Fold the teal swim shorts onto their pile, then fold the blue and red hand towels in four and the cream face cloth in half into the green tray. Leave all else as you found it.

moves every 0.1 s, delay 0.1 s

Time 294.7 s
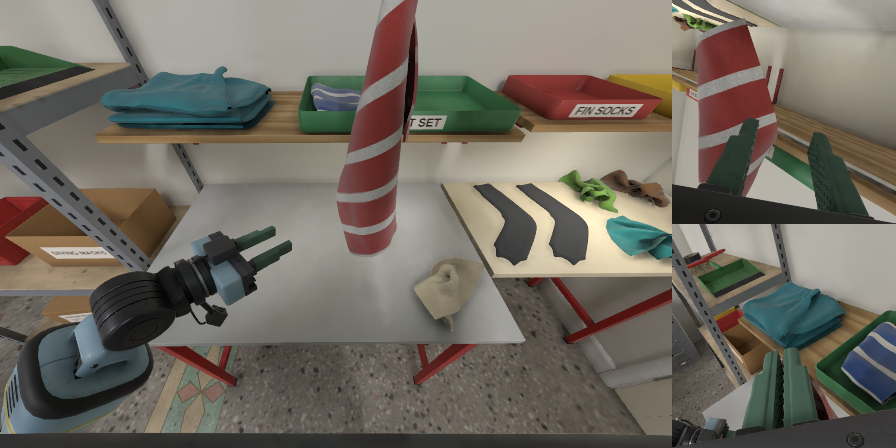C546 R521482337418525551553500585003e614522283 L477576318570518570429500571040e391607235 E500546

hold
hold
hold
hold
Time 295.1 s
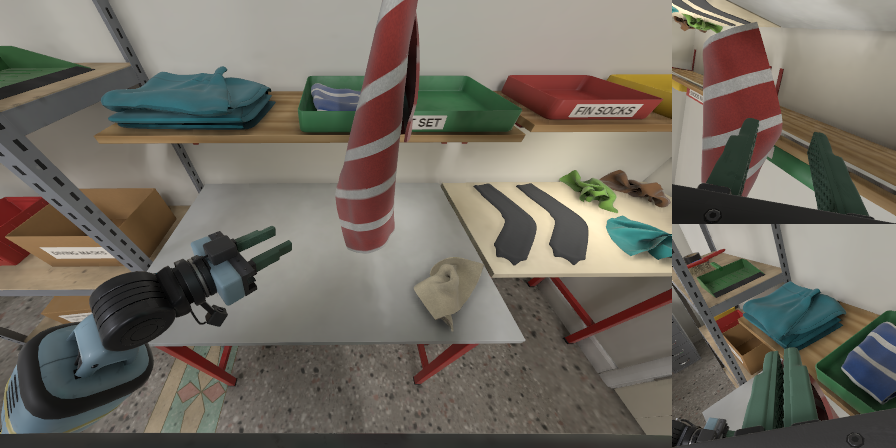C546 R521482337418525551553500585003e614522283 L477576318570518570429500571040e391607235 E500546

hold
hold
hold
hold
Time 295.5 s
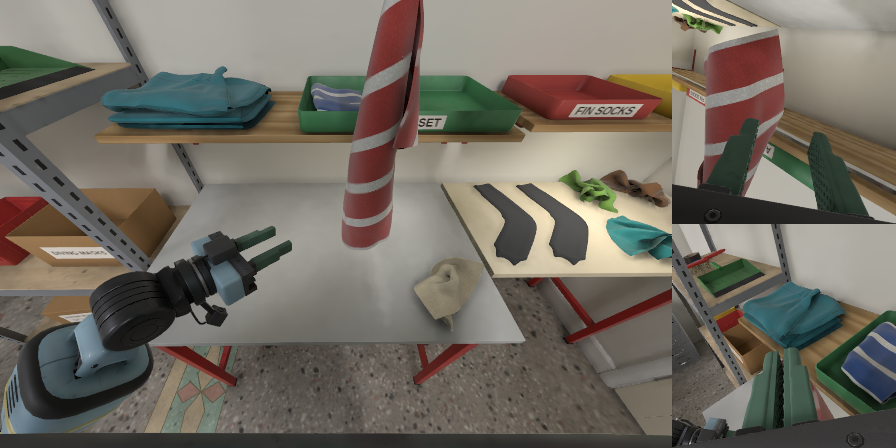C546 R521482337418525551553500585003e614522283 L477576318570518570429500571040e391607235 E500546

hold
hold
hold
hold
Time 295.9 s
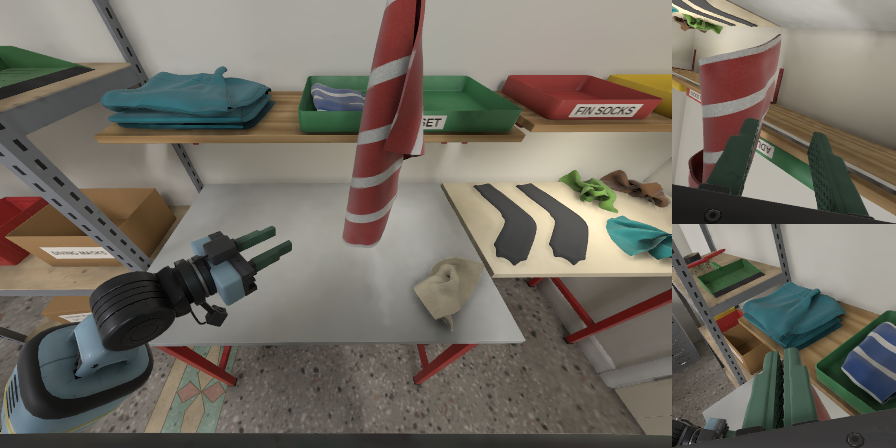C546 R521482337418525551553500585003e614522283 L477576318570518570429500571040e391607235 E500546

hold
hold
hold
hold
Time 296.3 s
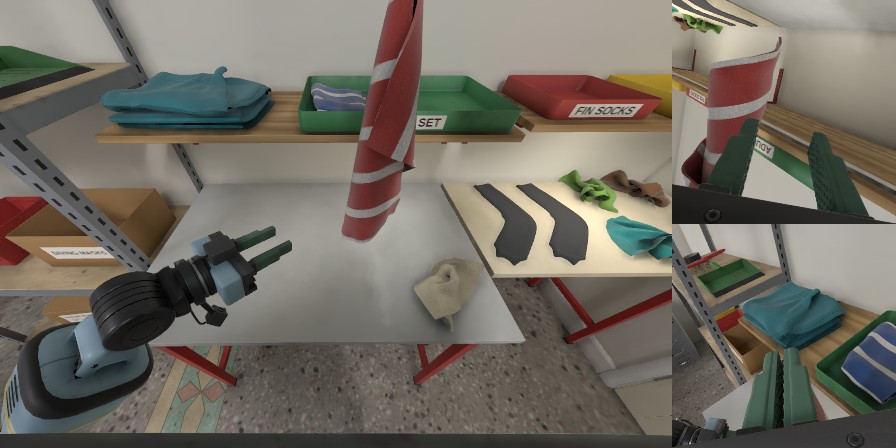C546 R521482337418525551553500585003e614522283 L477576318570518570429500571040e391607235 E500546

hold
hold
hold
hold
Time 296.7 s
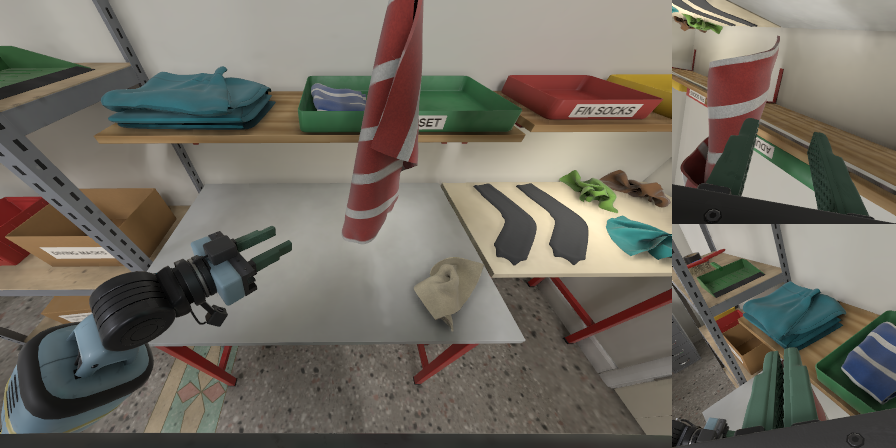C546 R521482337418525551553500585003e614522283 L477576318570518570429500571040e391607235 E500546

hold
hold
hold
hold
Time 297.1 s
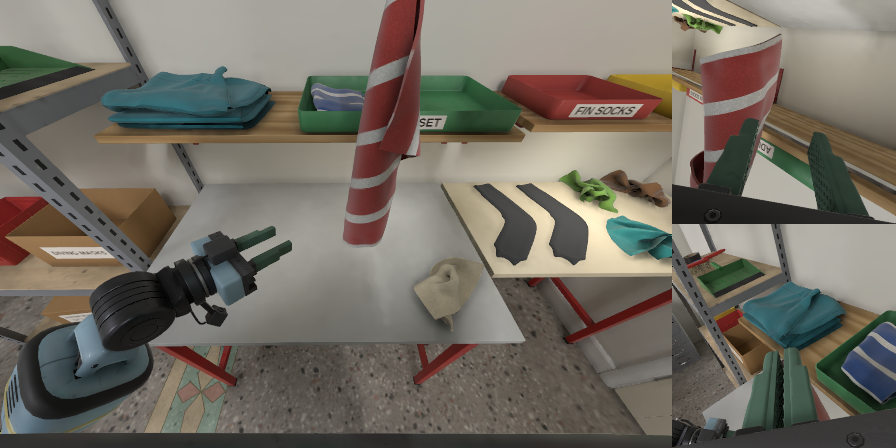C546 R521482337418525551553500585003e614522283 L477576318570518570429500571040e391607235 E500546

hold
hold
hold
hold
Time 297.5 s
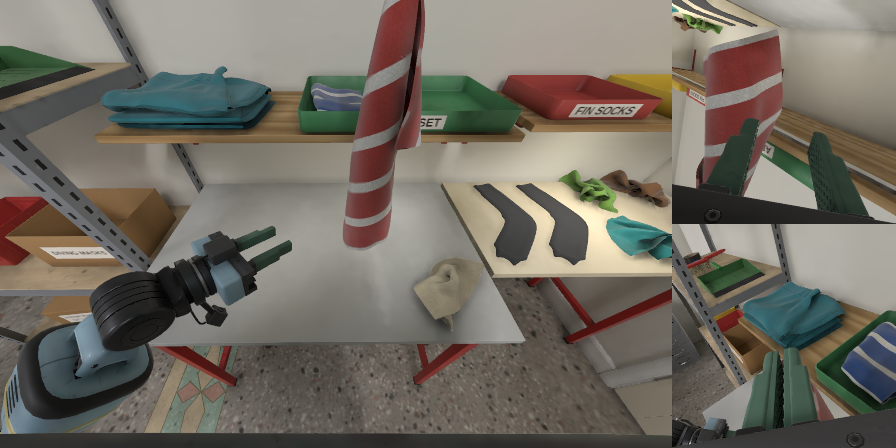C546 R521482337418525551553500585003e614522283 L477576318570518570429500571040e391607235 E500546

hold
hold
hold
hold
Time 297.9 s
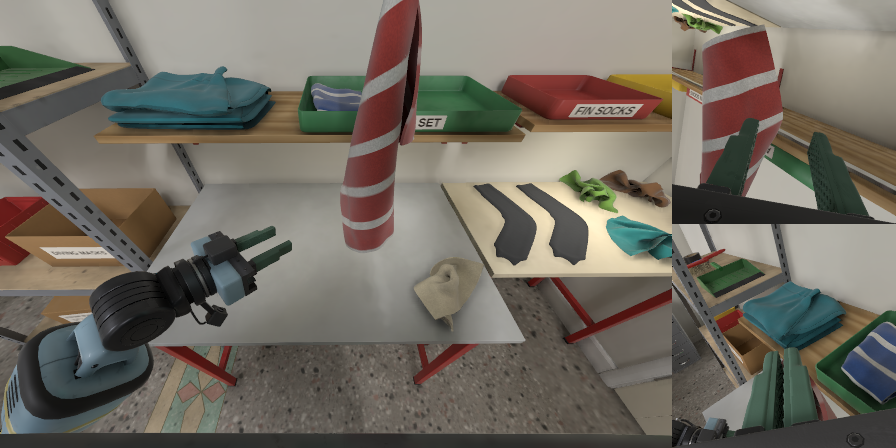C546 R521482337418525551553500585003e614522283 L477576318570518570429500571040e391607235 E500546

hold
hold
hold
hold
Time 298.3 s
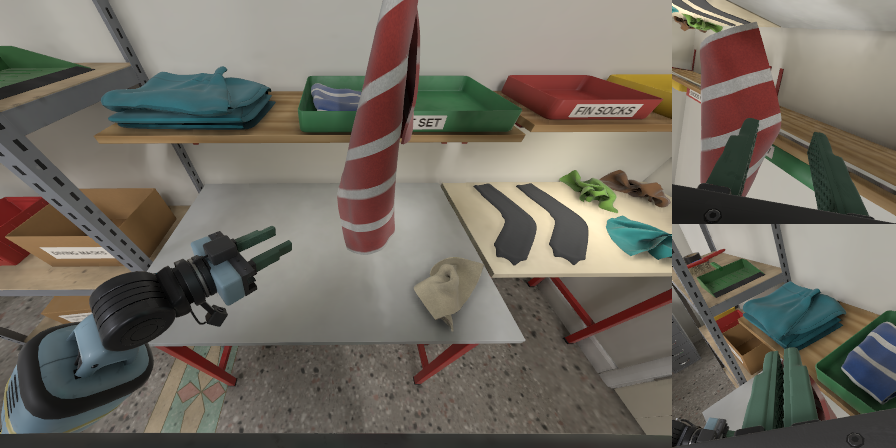C546 R521482337418525551553500585003e614522283 L477576318570518570429500571040e391607235 E500546

hold
hold
hold
hold
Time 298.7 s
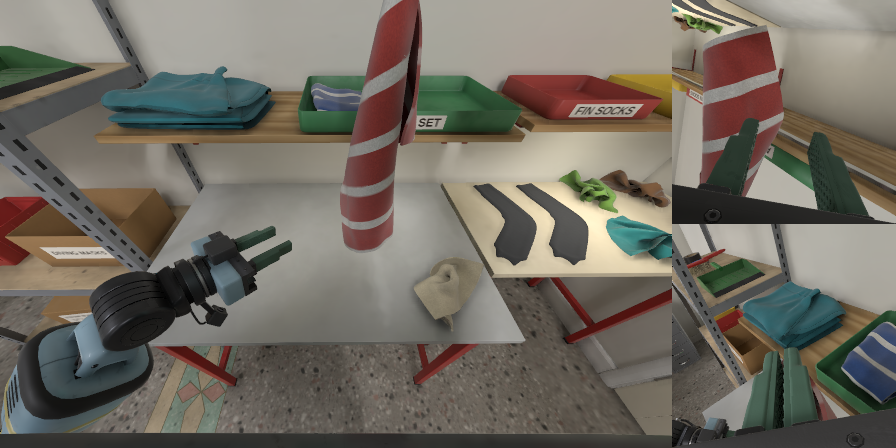C546 R521482337418525551553500585003e614522283 L477576318570518570429500571040e391607235 E500546

hold
hold
hold
hold
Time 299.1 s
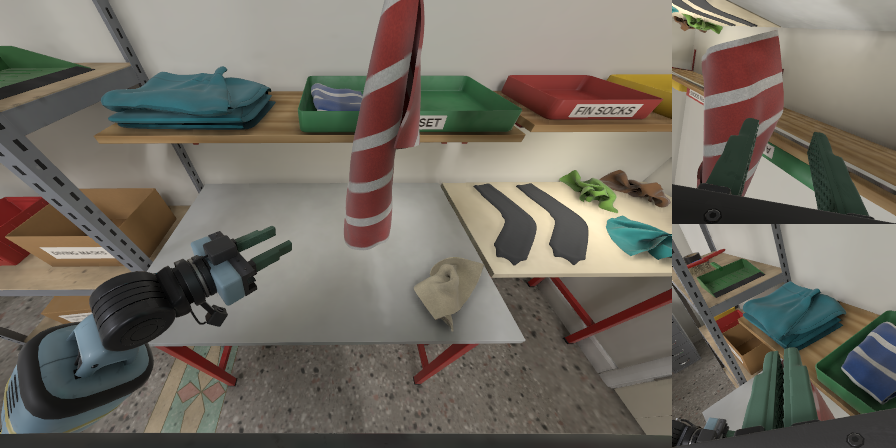C546 R521482337418525551553500585003e614522283 L477576318570518570429500571040e391607235 E500546

hold
hold
hold
hold
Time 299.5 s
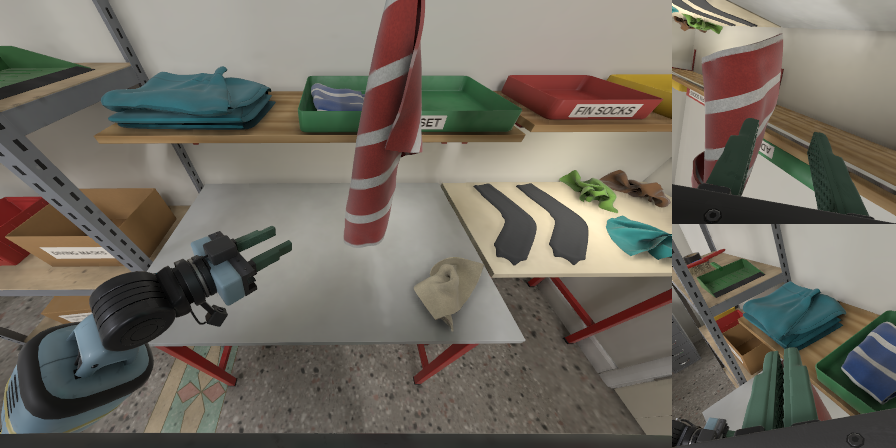C546 R521482337418525551553500585003e614522283 L477576318570518570429500571040e391607235 E500546

hold
hold
hold
hold
